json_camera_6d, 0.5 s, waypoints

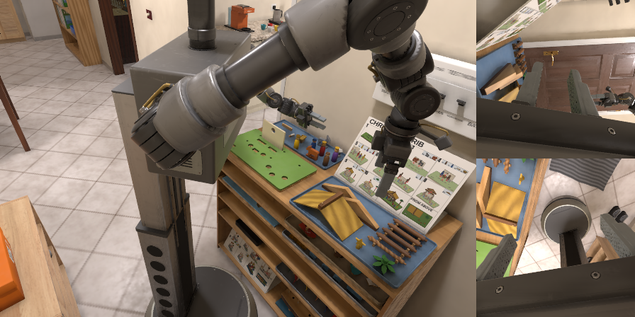R 346 44 724, -4 80 59, -34 55 -76, 110. L 375 -156 1324, 67 45 -58, -17 -67 -72, 34. Base. Camera 862, 4 -80 -59
{"right": {"position": [0.346, 0.044, 0.724], "rotation": [0.939, 0.232, -0.253, -0.342, 0.549, -0.763], "gripper": 0.110}, "left": {"position": [0.375, -0.156, 1.324], "rotation": [0.719, -0.585, 0.374, -0.172, -0.672, -0.721], "gripper": 0.034}, "base": [0.000, 0.000, 0.000]}

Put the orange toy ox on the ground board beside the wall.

{"right": {"position": [0.346, 0.044, 0.723], "rotation": [0.939, 0.233, -0.253, -0.342, 0.549, -0.763], "gripper": 0.110}, "left": {"position": [0.400, -0.123, 1.345], "rotation": [0.918, -0.397, -0.011, -0.221, -0.489, -0.844], "gripper": 0.034}, "base": [0.000, 0.000, 0.000]}
